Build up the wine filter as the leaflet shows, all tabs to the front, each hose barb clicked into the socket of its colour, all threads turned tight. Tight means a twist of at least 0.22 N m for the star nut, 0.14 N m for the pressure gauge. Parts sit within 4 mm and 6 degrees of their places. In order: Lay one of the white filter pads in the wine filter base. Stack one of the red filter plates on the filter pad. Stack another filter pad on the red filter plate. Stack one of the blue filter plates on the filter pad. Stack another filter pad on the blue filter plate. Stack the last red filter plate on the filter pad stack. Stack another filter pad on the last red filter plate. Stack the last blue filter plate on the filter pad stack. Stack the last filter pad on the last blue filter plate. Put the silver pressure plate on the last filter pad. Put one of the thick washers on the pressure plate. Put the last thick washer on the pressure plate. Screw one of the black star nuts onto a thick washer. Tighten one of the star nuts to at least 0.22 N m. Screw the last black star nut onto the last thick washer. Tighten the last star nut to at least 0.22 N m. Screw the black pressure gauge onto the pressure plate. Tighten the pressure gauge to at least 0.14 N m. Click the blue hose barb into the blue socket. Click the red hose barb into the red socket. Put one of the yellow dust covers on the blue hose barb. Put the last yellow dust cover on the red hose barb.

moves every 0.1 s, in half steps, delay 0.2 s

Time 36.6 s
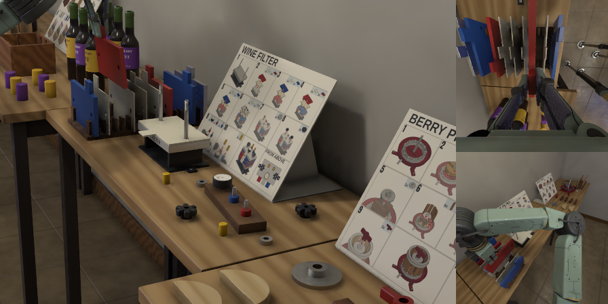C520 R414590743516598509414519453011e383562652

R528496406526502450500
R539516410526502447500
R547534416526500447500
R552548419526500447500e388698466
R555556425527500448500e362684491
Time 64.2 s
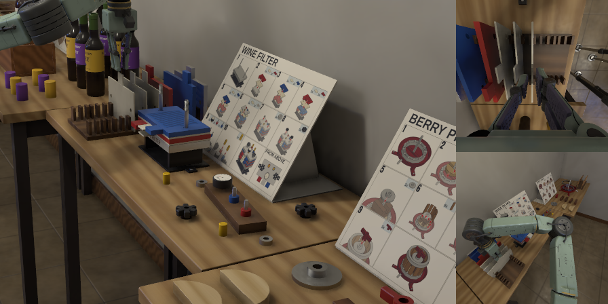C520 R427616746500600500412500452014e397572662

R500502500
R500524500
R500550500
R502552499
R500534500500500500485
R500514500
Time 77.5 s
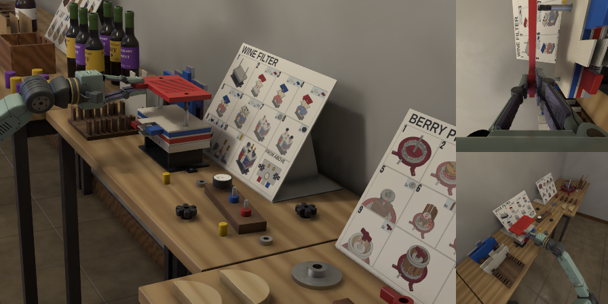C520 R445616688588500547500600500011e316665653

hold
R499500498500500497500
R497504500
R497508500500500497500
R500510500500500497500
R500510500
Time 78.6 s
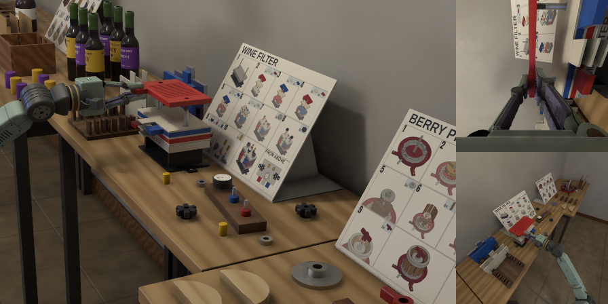C520 R445620688588498547501600500011e314669657

R500510500
R500512500
R500512500
R500510500
R500506500
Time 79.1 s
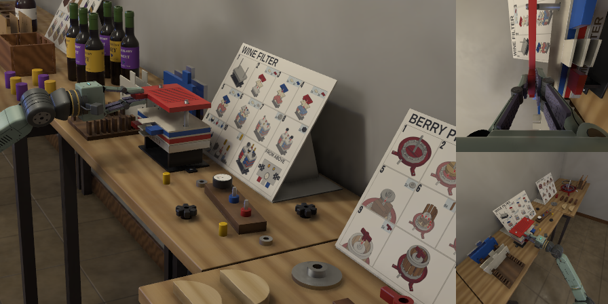C520 R445623688588499547501600500011e313670659

hold
hold
R498500501
hold
hold
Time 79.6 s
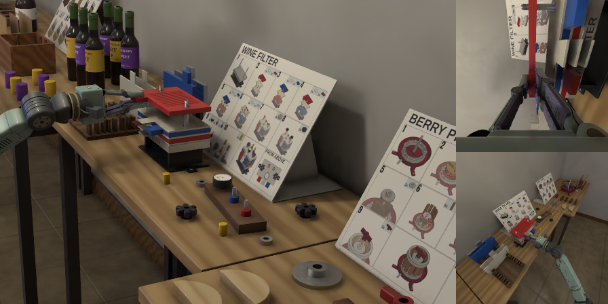C520 R445624688588499547501600500011e313670659

R500520500
R500540500
R502546499
R502534499500500500510
R500518500500500500507
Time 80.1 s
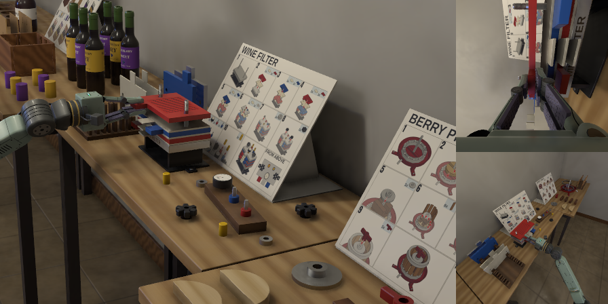C520 R445631688588498547502600501011e310673664

hold
hold
hold
Re510512515
Re521528537
Re528534549
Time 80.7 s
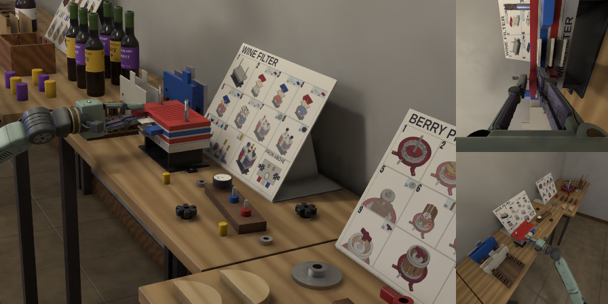C520 R445633688588498547502600501019e310675666

Re531532552
Re532530554
R486500493e520524551
R454502476e485514541
R431492474496498508496e470502517
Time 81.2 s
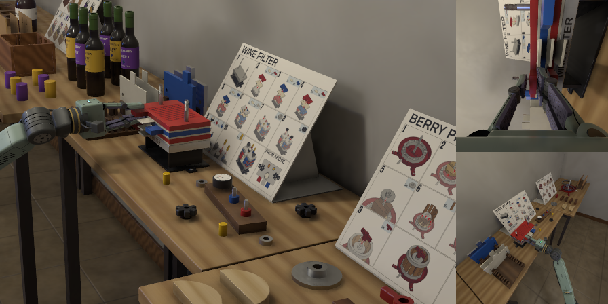C520 R445633688588498547502600501019e317683680

R440468500486498527500e476468437
R462450532478498545500e493424352
R479446559471498553500e523384306
R489454574471500553500e562352304
R500468587473500552500
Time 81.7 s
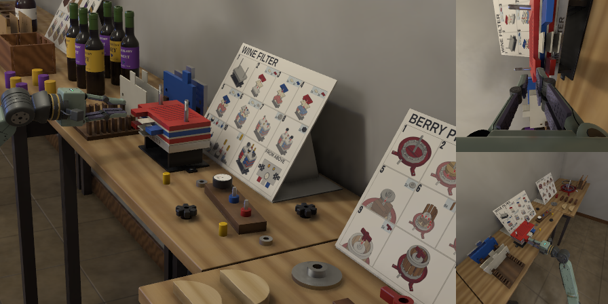C520 R432627688586523547480597489015e314670658

R509476597474500553500
R511480603474500553500
R512480608473500554500
R511480606473500554500
R510478609471500556500
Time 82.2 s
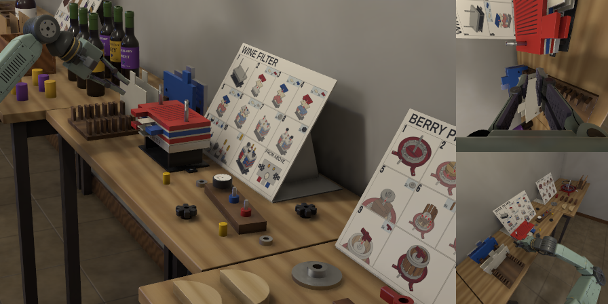C520 R432619711563569534439572466015e354622630

R509478607471500556500
R508478606471500556500e636344615
R508478606471500556500e605340631
R508478600474500553500e587378641
R505494569483500535500e558444600
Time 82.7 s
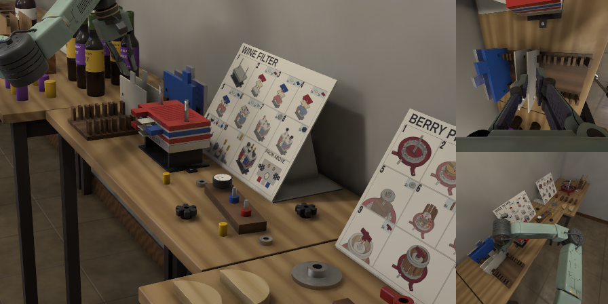C520 R434614739521597511415523453015e394579655

R503516529e524494538
R500524500
R500518497
R500512500
R500508500
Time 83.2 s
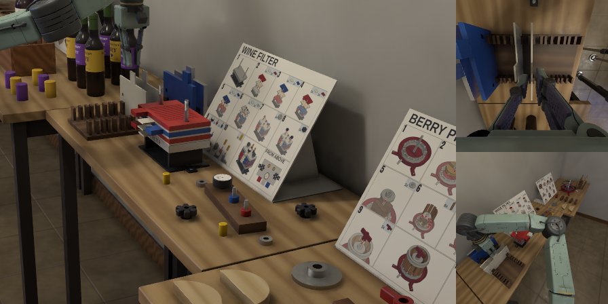C520 R435615750500600500412500452015e402573668

hold
hold
hold
R500530500
R501556502
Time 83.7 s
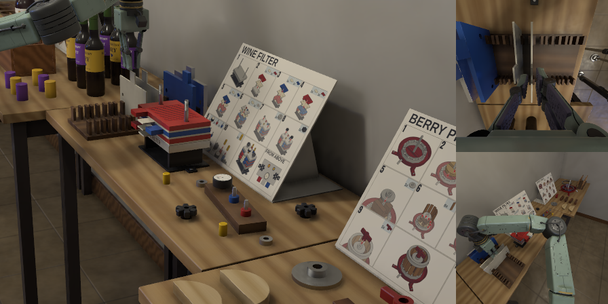C520 R435616750500600500412500452014e402573668

R501552502
R500530500500500500485
R500512500
hold
hold
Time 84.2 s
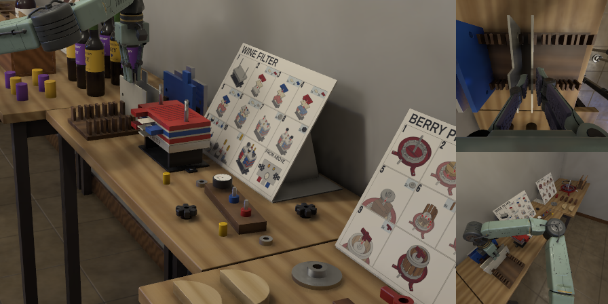C520 R435626750501600500412500452010e402578667

hold
hold
hold
hold
R499492498
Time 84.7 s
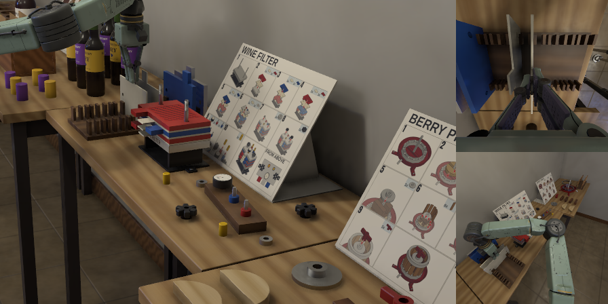C520 R435626750500600500412500452003e402578667

R500452500
R499410498
R498388491503500495500
R496394480507500489500e473460483
R492412457513500476500e452482446
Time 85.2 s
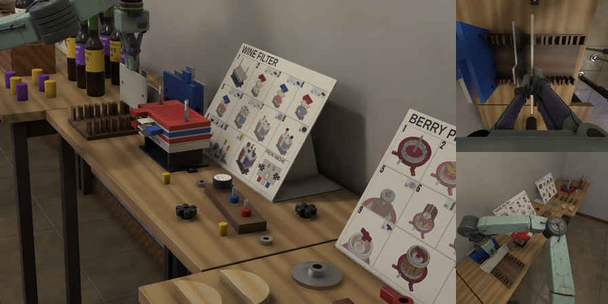C520 R435611750502600501412502452003e400570667

R488428437519500463500e428504411
R487442417524500451500e404530385
R490456407526500447500e391562380
R500480403529500447500
R511500402529500447500
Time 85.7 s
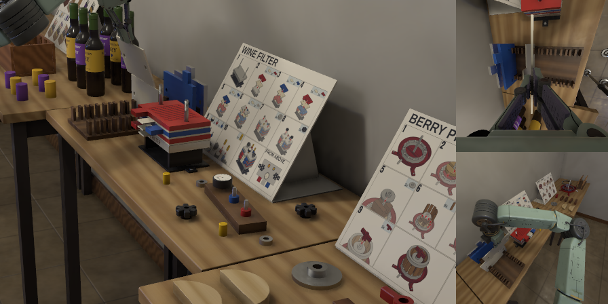C520 R433593733535592519420540456003e381574644

R524520398529500447500
R532536398527502446500
R537544398526502447500e364690481
R537546401526500447500e346662504
R537546401526500447500e358662536
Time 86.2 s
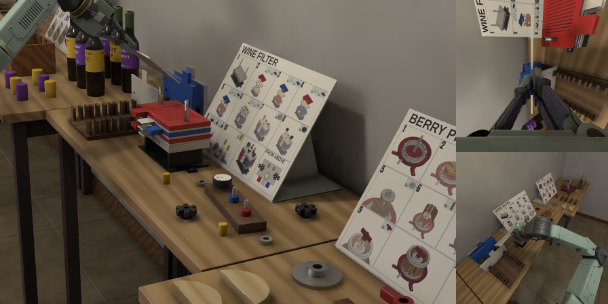C520 R439598707572558539449582473003e349617627

R536548397527500446500e390678574
R537550395529500447500
R537552395529502447500
R528546427519502463500
R512538471507502484500
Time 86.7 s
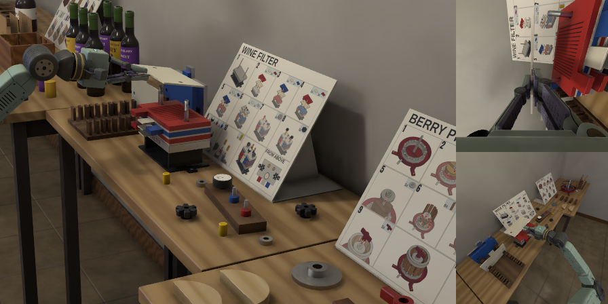C520 R449610680588507548493600497003e324660646

R503526497
R498518501
R500510500
R500506500
hold
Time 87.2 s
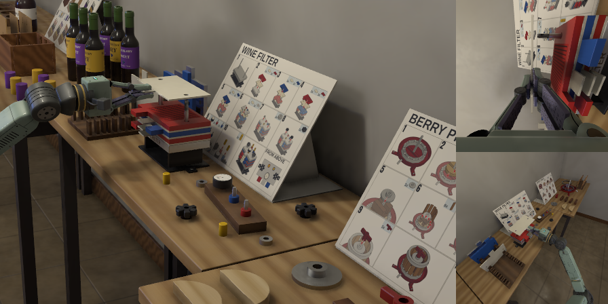C520 R451617676588499547501600500003e322668654

R498502501
hold
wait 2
R501502502
R501508502498500501500
R501512502
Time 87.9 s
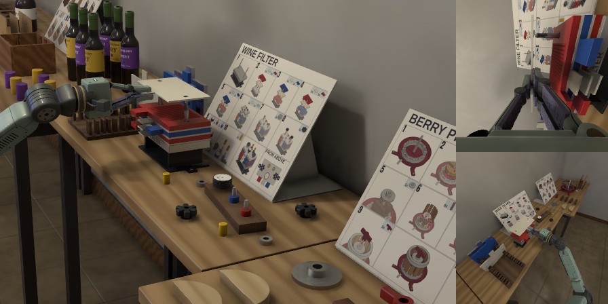C520 R451617677588500547500600500003e322668654

R500512500
R500512500
R500512500
R500512500
R500512500
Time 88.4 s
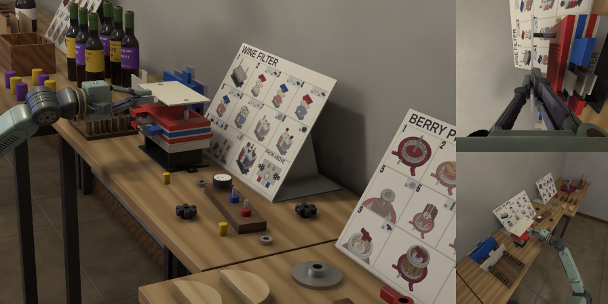C520 R451620677588500547500600500003e322669656

R500512500
R500512500
R500512500
R500512500
R500512500
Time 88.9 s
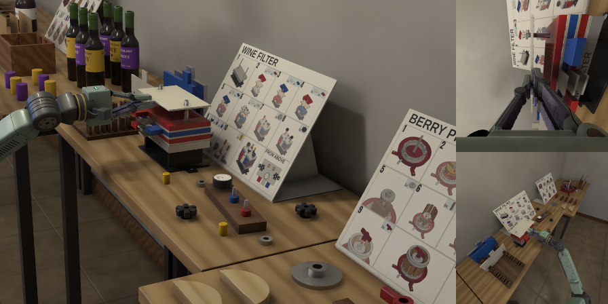C520 R451623677588500547500600500003e321671658

R499512498
hold
hold
hold
R501518502
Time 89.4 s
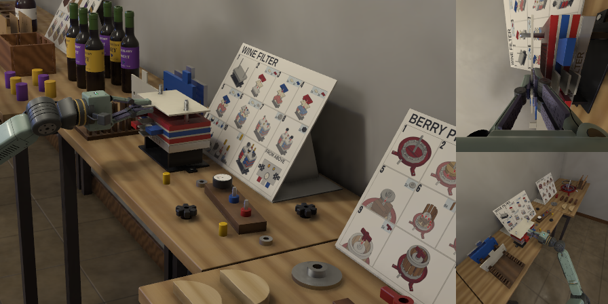C520 R451625677588500547500600500003e320672660

R501534502500500500510
R500528500500500500503
R495510497
R463500481
R432494471498500501515
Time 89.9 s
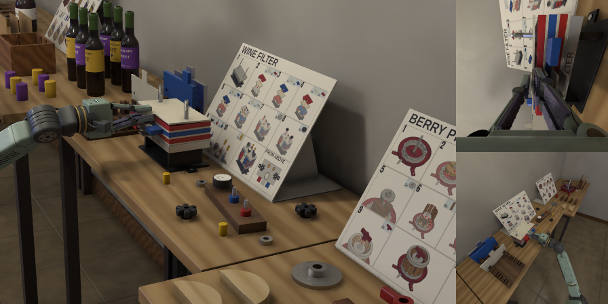C520 R451630677588500547500600500008e320674663

R422468497495500507500
R438442539491498518500
R476444577485498531500
R514464595479498544500
R541480604476498549500
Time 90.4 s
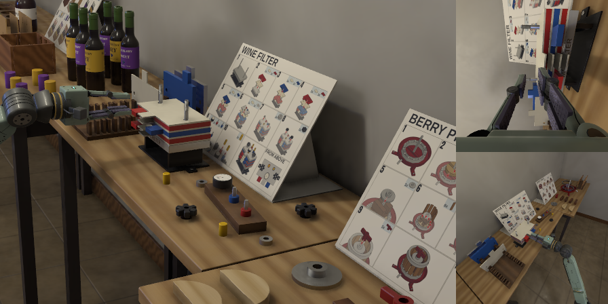C520 R437621681587514547488599493023e311667656

R553484607474500550500
R559486610473500552500
R559488607473500552500
R559486607474500553500
R557486609473502552500
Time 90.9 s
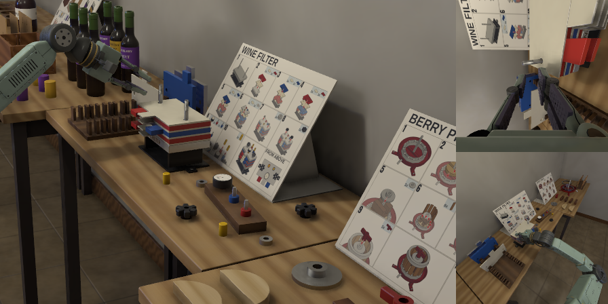C520 R449618708569561538446579470023e351625629

R556484610473502552500
R556486610471500553500
R556484610473500554500
R556484610474500553500
R551486601475500547500
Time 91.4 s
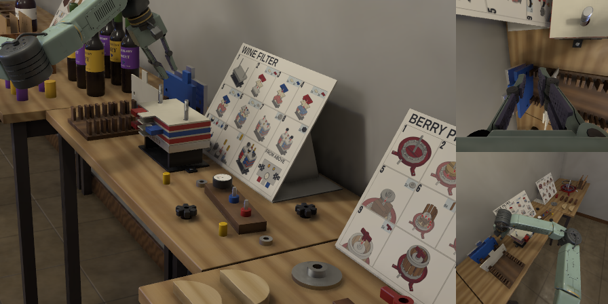C520 R463614736532593517418536456023e396588655

R546488589478500542500e574438675
R535496567485500531500e545458640
R520512536492500515500e519486573
R506528508
R502526496
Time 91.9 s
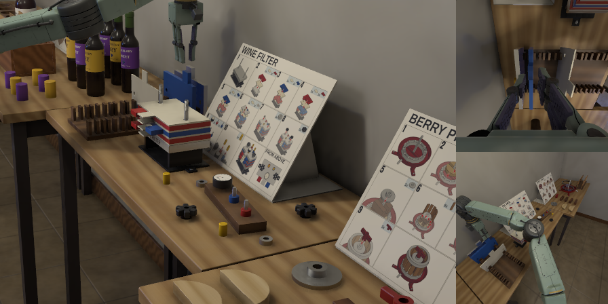C520 R472612757499600500412499452023e413575693

R500516497
R500508500
hold
hold
hold
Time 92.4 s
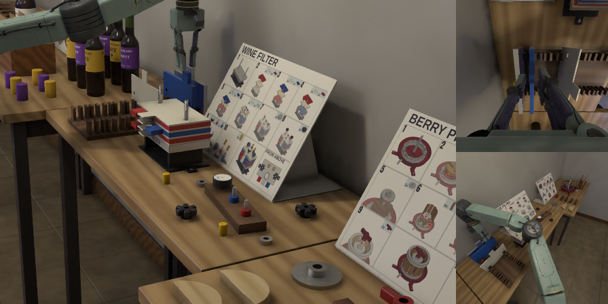C520 R472616756500600500412500452023e413577692

R502530499
R502556499
R502556499
R500532500498500501477
hold
R498504501
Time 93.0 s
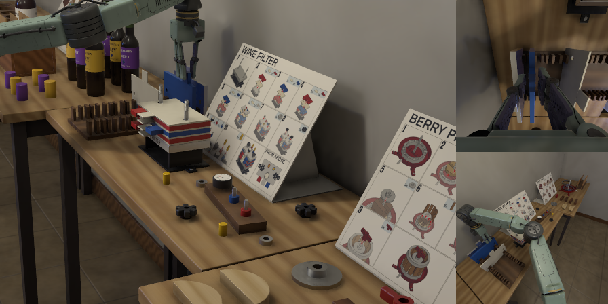C520 R473625756500600500412500453023e413581690

hold
hold
hold
R500494500
R500454500
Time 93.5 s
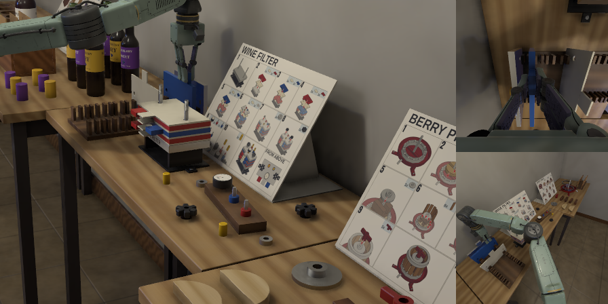C520 R473625756500600499412500452011e413581690

R502410499502500499500
R498390491503500495500
R494402474507500489500
R488440442513500476500
R482472413520500462500
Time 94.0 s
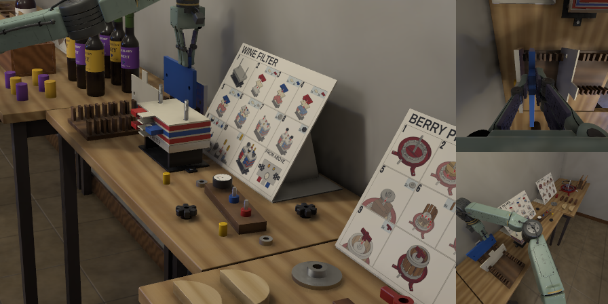C520 R472608755502600500412502452011e411572690

R477494389527500451500e408542313
R473504381530500449500e391572320
R472510377529500447500e372596336
R472508377529498447500
R472506377529498447500
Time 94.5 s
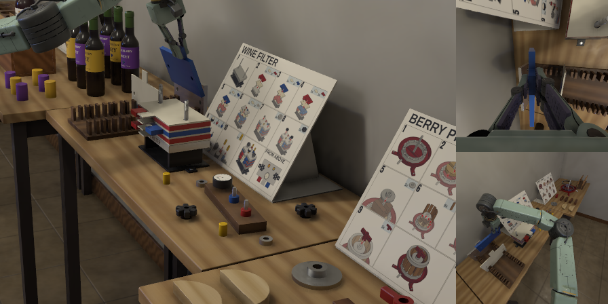C520 R468604730540589521421545458011e388584647

R472508377529500447500
R474510376527500446500
R475512377527500446500
R477516376529500444500
R480518376529500444500
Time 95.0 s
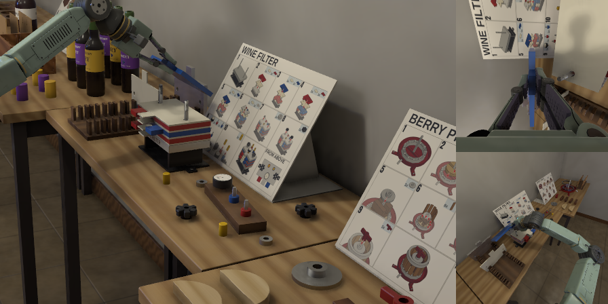C520 R462606698575553540454585475011e348624628

R481518375527500446500
R482522382527500448500
R488526424517502467500
R497528471507502486500
R501524502
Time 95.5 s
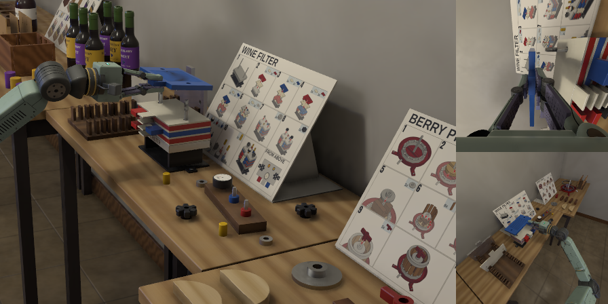C520 R457611667588502548498600499011e328661647

R501516504
R500510503
hold
hold
hold
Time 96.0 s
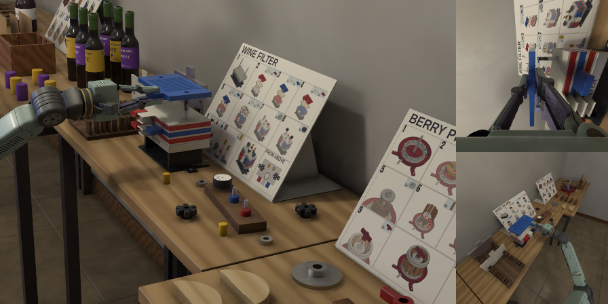C520 R457616666588499547501600500011e327664650

R500502500
R500506500504500499500
R500508500
R500508500
R500510500
R500510500
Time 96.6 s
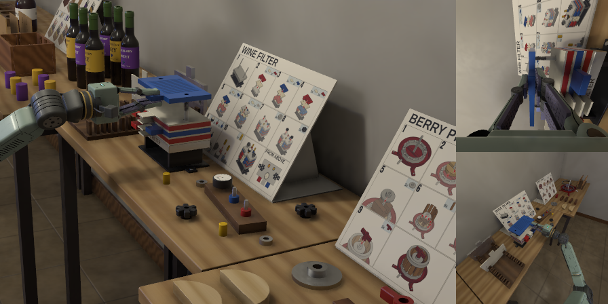C520 R457617666588499547501600501011e327665651

R500510500
R500510500
R500510500
R500510500
R500510500
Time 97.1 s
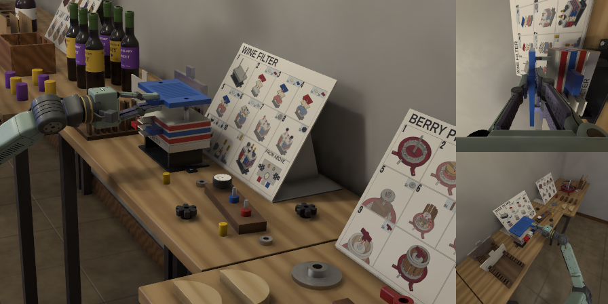C520 R457620666588499547501600501011e327667653

R500508500
R500508500
R500510500
R500510500
R500510500
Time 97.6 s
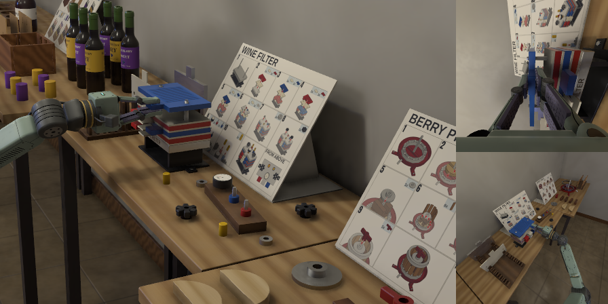C520 R457623666588499547501600501011e326668655

R500506500
R500504500
hold
hold
hold
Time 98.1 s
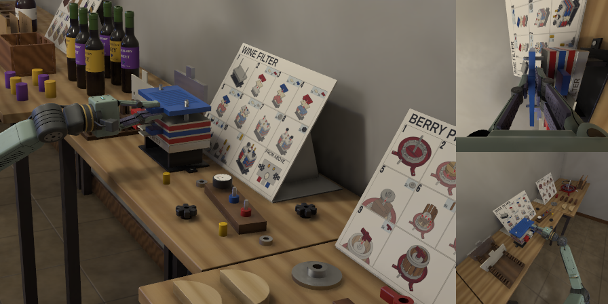C520 R457624666588498547501600502011e326670656

R500518500
R500534500497500500510
R501532502496500501507
hold
hold
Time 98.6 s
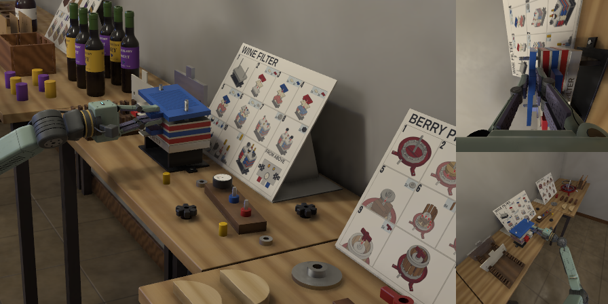C520 R457629666588498547501600503018e326672659

R493500495
R463502481
R432496471498500501496
R420470502490500516500
R428448545483498533500
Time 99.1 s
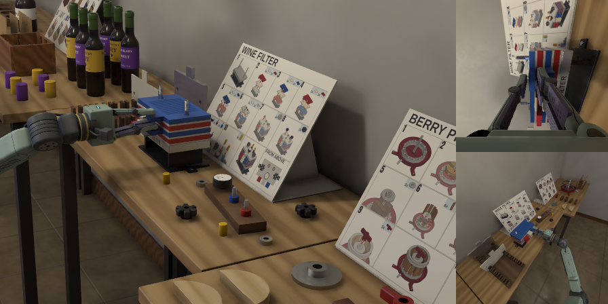C520 R450629662588499547500600501015e321673661

R453448584478498545500
R476462602476498549500
R496478613474498550500
R505484621474500550500
R509488623474500550500
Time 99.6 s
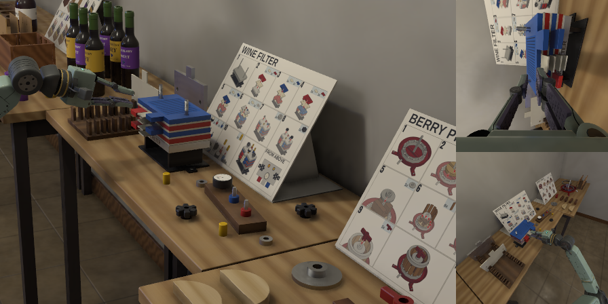C520 R439619682581540544465592481015e319647637

R511488622476500549500
R511488622476500549500
R510486624474500550500
R509486620474500550500
R509484623474498550500
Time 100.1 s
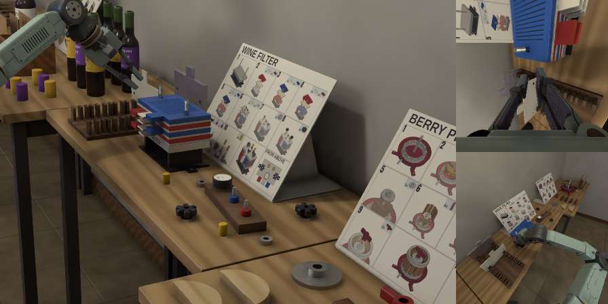C520 R441616713554579528430561463015e360603629

R509486623476498549500
R508486624476500549500e642412642
R508486621476500549500e626436656
R507486614476498546500
R505504574485498528500
